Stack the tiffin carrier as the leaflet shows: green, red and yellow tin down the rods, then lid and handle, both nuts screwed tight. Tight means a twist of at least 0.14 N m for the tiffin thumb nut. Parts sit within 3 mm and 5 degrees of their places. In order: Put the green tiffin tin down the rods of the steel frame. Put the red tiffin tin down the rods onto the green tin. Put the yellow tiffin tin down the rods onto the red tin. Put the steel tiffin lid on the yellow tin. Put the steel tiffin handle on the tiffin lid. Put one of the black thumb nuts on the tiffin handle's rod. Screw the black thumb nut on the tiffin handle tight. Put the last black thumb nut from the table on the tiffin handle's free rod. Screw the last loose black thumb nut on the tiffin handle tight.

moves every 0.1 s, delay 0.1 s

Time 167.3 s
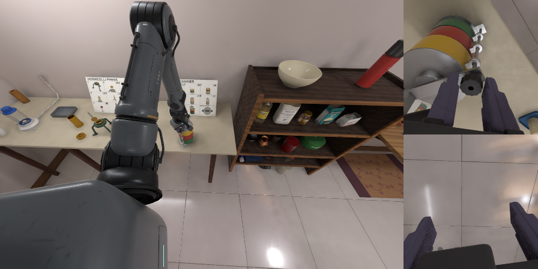C552 R617692183500600499518499402094e526645171 L470672390493597523419508442031e473527357 E580552

L501499498490501491500
L501499499494501495500
hold
hold
hold
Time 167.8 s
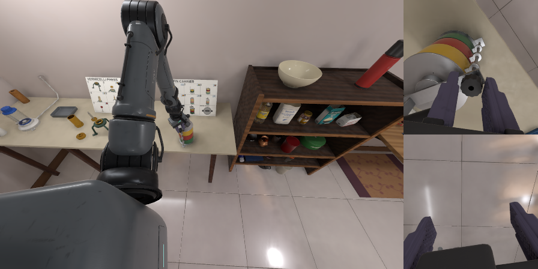C552 R617692183500600499518499402094e526645171 L471671389503599513419510442031e468527357 E580552

hold
hold
L500500500499478497500
L499500500498456495500
L499500500498449494500
L500500500498449494500
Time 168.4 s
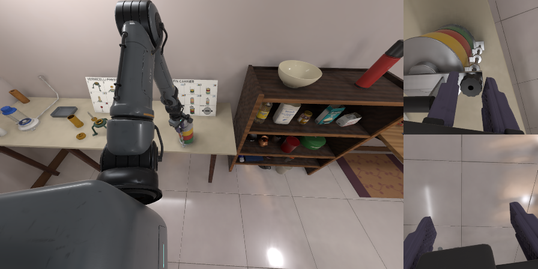C552 R617692183500600499518499402094e526645171 L470671389503599512451512414031e464527358 E580552

L501500499498449494500
L500500500499448494500
L500500500499449494500
L500500500498449494500
L499501500498448494500
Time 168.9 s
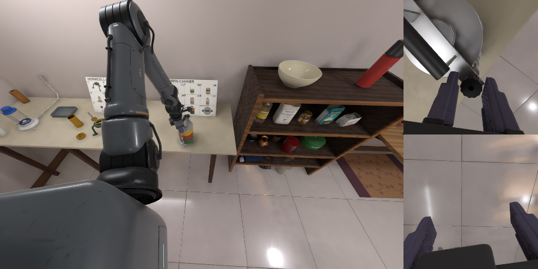C552 R617692183500600499518499402094e526645171 L470671390503599512545509411031e455528358 E580552

L500501500498448494500
L500500500498449494500
L500499500499449494500
L501500500499449494500
L500500500498449494500
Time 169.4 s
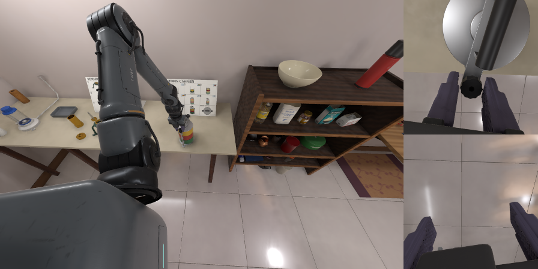C552 R617692183500600500518499402094e526645171 L469671390503599512599498488031e446530358 E580552

L500500500498448494500
L500500500498448494500
L500500500498449494500
L500500500498449494500
L500500500498449494500
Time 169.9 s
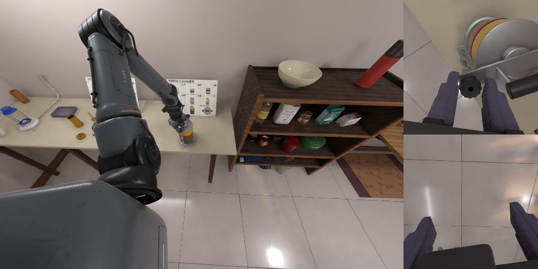C552 R617692183500600499518499402094e526645171 L468671389504599511564489576031e439533357 E580552

L500500500498452495483
L500500499499467497500
L500500499500484498500
L500500500500495499500
hold
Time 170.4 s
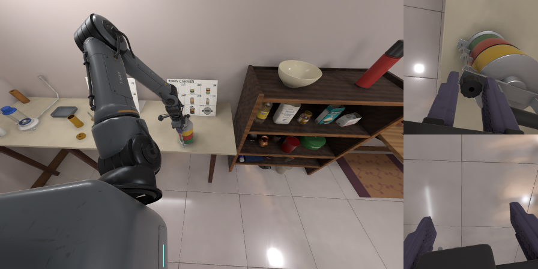C552 R617692183500600499518499402094e526645171 L468672388504599512508488599030e435535357 E580552

hold
L501500500500500500500
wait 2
L500500500501522502500
L500500500502545505500
L500500500502552506500
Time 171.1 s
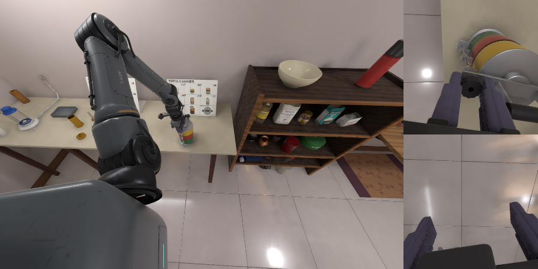C553 R617693187500600499521499402094e526647173 L463673389504599511528488595025e431536357 E580552

L500500500502552506500
L500500500503553506500
L500500500503553506500
L500500500502552506500
L500500500502552506500
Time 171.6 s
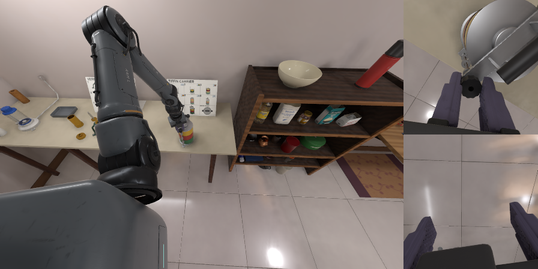C552 R617692183500600499518499402094e526645171 L469671390504599512597494524025e442531357 E580552

L499500500502553507500
L499500500502553507500
L499500500502552507500
L499501500503552508500
L499501500503553508500
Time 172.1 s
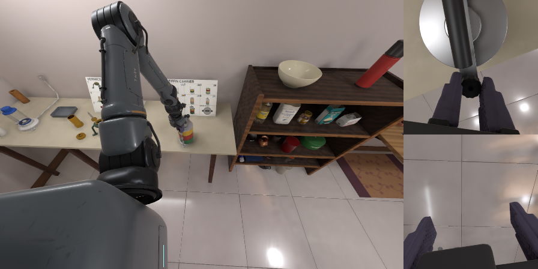C552 R617692183500600499518499402094e526645171 L470671390504599511573504432025e450529358 E580552

L498500500503553507500e521496500
L498500500503553507500
L498500501504553507500
L499500501504552506500
L499500501504552506500
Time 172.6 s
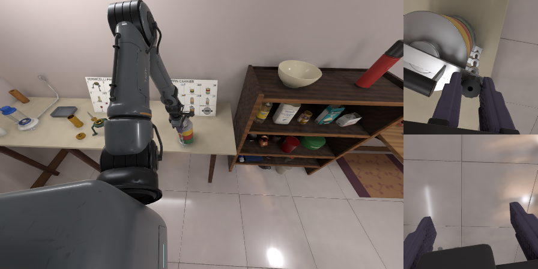C552 R617692183500600499518499402094e526645171 L470671389503599510481511402025e460527358 E580552

L499501501504553506500
L499501501503550506515
L499501501502533504507
L499501501501515501500
L499501501501505500500
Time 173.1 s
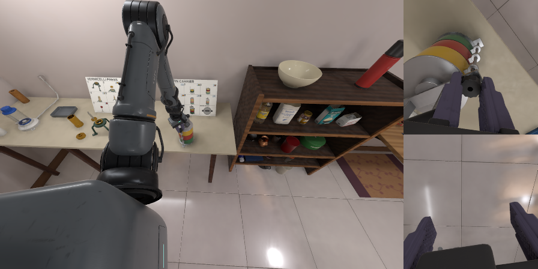C552 R617692183500600499518499402094e526645171 L470672388503599512416509447027e468527358 E580552

hold
hold
hold
hold
L500500500499477497500
L501499500498454495500
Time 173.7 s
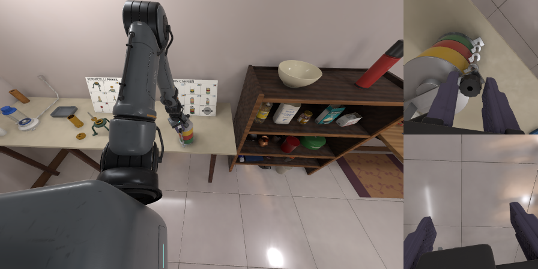C552 R617692183500600499518499402094e526645171 L470672389504599512415509449032e468527358 E580552

L500499500498446494500
L500500501499445494500
L500501500498445494500
L500500500498446493500
L500499500499445493500
